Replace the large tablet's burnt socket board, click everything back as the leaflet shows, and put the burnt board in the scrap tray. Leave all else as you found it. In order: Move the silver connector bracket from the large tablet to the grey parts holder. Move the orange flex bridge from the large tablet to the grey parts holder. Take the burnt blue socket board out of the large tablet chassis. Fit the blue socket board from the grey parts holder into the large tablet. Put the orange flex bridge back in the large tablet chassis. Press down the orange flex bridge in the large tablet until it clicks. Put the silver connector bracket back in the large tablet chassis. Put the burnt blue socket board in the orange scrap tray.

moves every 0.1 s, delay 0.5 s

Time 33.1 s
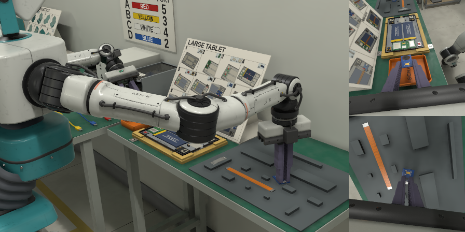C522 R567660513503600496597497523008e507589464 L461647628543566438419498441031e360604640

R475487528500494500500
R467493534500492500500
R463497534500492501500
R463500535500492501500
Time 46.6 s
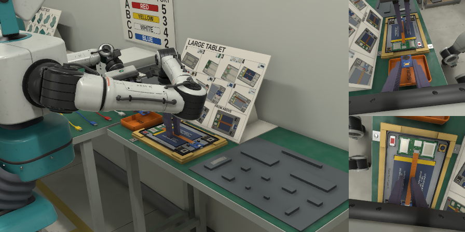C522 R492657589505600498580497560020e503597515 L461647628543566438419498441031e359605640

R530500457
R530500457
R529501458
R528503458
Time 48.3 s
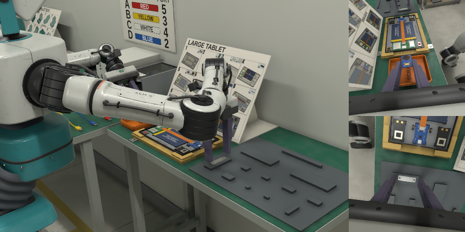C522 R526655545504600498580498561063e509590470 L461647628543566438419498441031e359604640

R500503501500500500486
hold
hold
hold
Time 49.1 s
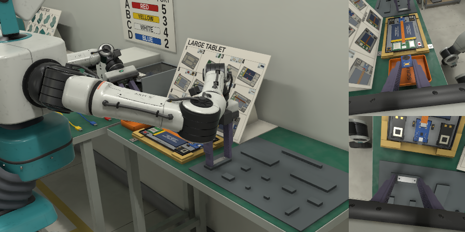C522 R526658544505600498580498560062e508591470 L461647628543566438419498441031e359604640

hold
R499498500
R499492500
R499481502
R496475507
R488480521
R481488534e506500531
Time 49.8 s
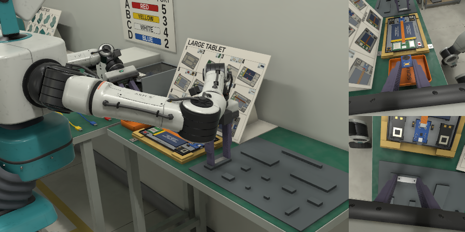C522 R526658545505600498580498560053e508591470 L461647628543566438419498441031e359605640

R477495542e505502538
R476498544e503503541
R476501540
R479503535
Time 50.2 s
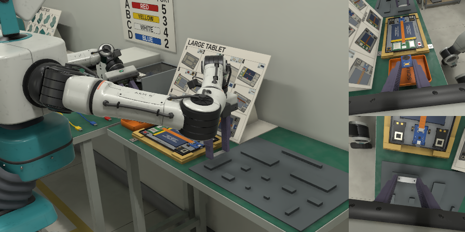C522 R525652546505600498580497560053e509590471 L461647628543566438419498441031e359604640

R486510524
R492515513
R497512505
hold
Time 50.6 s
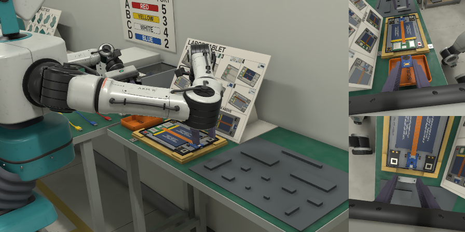C522 R515648562504600498580498560053e510591487 L461647628543566438419498441031e359604640

hold
hold
R501503501
R502507502
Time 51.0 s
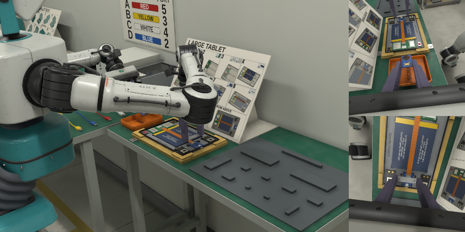C522 R508652573505600498580498560053e509593498 L461647628543566438419498441031e359604640

R501507502
R501505501
R501504501
R500504500
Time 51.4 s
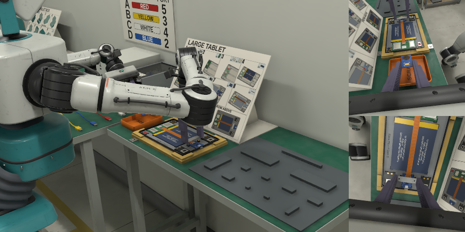C522 R508653573505600498580497560053e509594498 L461647628543566438419498441031e359604640

R500504500
R500504500
R500504500
hold
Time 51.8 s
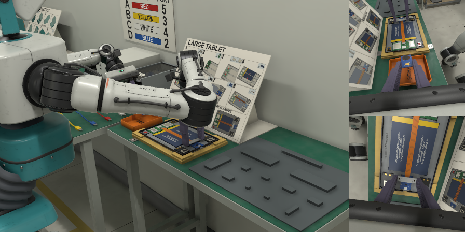C522 R509656574504600498580498560053e509595498 L461647628543566438419498441031e359604640

hold
R500502501
R500501501500500500515
R500500501500500500504
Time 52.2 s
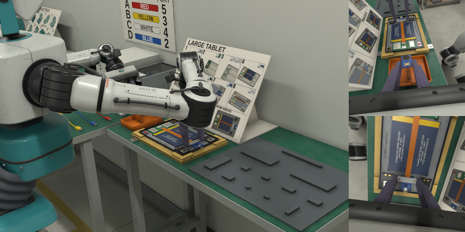C522 R509657574505600498580498560053e508595498 L461647628543566438419498441031e359604640

hold
hold
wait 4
R500497500 L500508499
R501492500 L500516498
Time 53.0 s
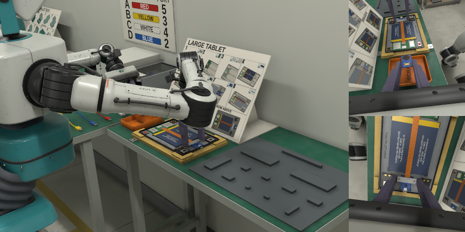C522 R509657574505600498580498561057e508595498 L461647628543566438419498441031e359604640

R501483500 L501519498
R500475498 L501517500
R498466491 L501515500
R497460483e505481487 L501512500
R496461475e506474478 L500508500
R496467472e505475474 L499505500
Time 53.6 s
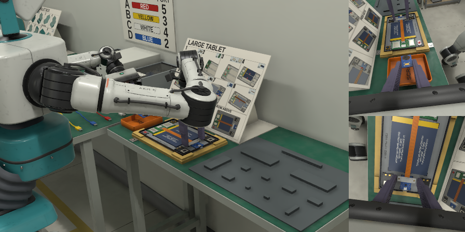C522 R509655574505600498580498560057e509595499 L461651628543566438419498441031e360606640

R497476476e502483480
R498485485e501486486 L500501500500500500519
R499493493e501489492
Re500498499
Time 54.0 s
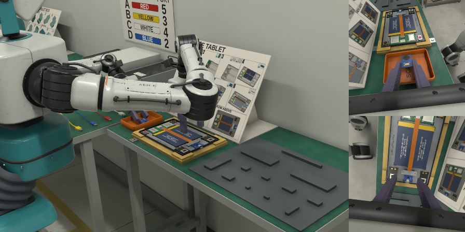C522 R508641571505600498580497560057e510589496 L461657627543565438419497441031e361608638

hold
L500500500
hold
hold
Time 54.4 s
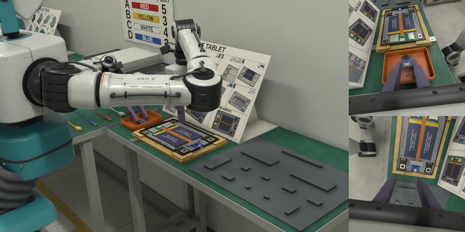C522 R507630561505600499580497561057e512580487 L461658627543566438419498441031e361609638

hold
L500489500
L500477499
L496466500
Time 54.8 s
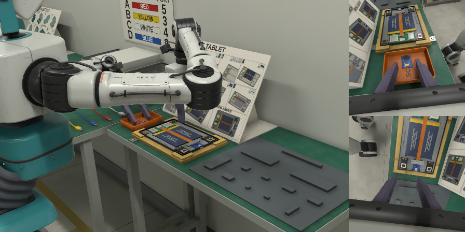C522 R507629560505600498580497560057e512579486 L461659627543566438419498441050e361608638

L490461501
L484459502
L481461501500501500500
L484470500
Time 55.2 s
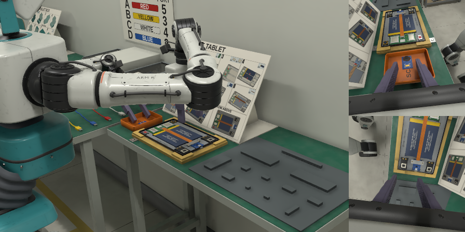C522 R507629560505600498580498560057e512579486 L461655628543566438419498441050e360608638

L490480499
L495490499
hold
hold
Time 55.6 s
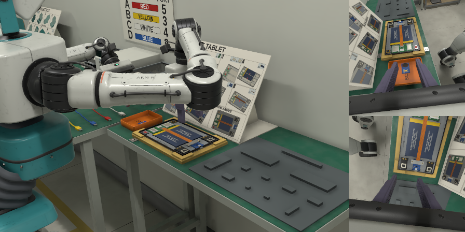C522 R507629560505600498580498560057e512579486 L456639628544566439419498441050e355602642

hold
hold
hold
hold
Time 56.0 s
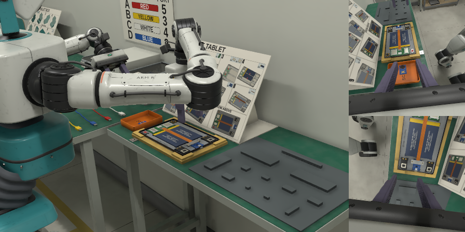C522 R507629560505600498580498560057e512579486 L452631627543566438419498441050e351598643

hold
hold
hold
hold
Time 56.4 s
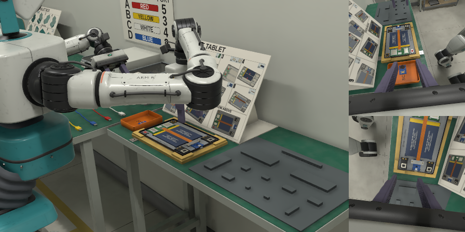C522 R507629560505600498580498560057e512579486 L452631627543566438419498441050e351598643

hold
hold
hold
hold
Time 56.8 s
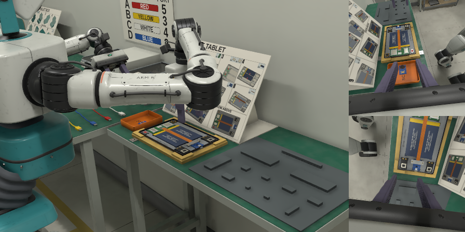C522 R507629560505600498580498560057e512579486 L452631627543566438419498441050e351598643

done
